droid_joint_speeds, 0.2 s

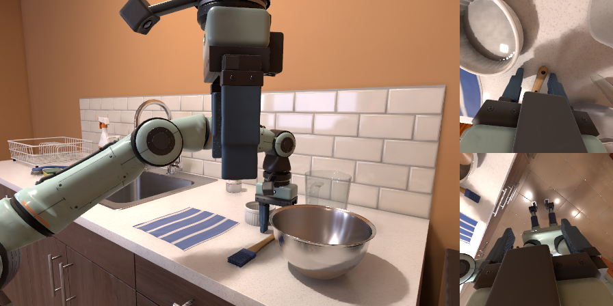R joints -48 23 2 59 -21 107 44, 297 24 273, 0 0 -100, 0 -100 0, 94. L joints 15 39 -4 46 -14 81 31, 468 414 13, 0 0 -100, 76 -65 0, 50. Torso joints 282. Camera 258 -250 317, 14 98 -15, 99 -14 1

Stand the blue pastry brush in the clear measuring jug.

[0.00, 0.00, 0.00, 0.00, 0.00, 0.00, 0.00, 0.00, 0.00, 0.00, 0.00, -0.01, 0.00, 0.01, 0.00, 0.47, 0.000]
